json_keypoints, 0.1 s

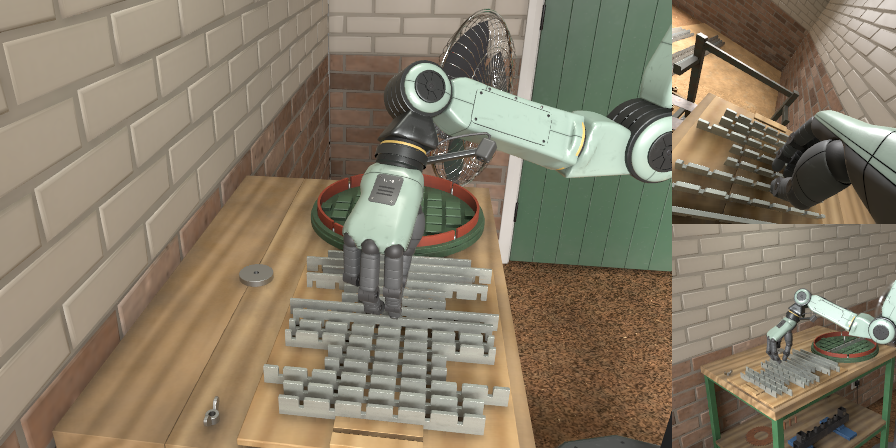R 604 100 87, 0 -1 -100, 57 82 -1, 8, tips 20 43 149, 30 70 150, 8 70 150, -13 48 80. Base. Camera 776 733 514, -14 -88 -44, -99 16 -1
{"arm": {"points": [603.8, 101.5, 206.6, 595.7, 88.6, 86.8, 611.6, 111.6, 86.5], "thumb": [19.5, 42.7, 148.9], "index": [30.3, 69.9, 150.1], "middle": [7.8, 69.7, 149.6], "ring": [-13.3, 48.5, 79.7]}, "base": [0.0, 0.0, 0.000]}

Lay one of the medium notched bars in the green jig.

{"arm": {"points": [615.9, 143.3, 203.1, 609.5, 130.7, 83.1, 622.4, 155.0, 83.0], "thumb": [19.7, 42.5, 148.7], "index": [30.3, 69.6, 150.5], "middle": [7.8, 69.9, 149.7], "ring": [-13.3, 48.5, 79.8]}}
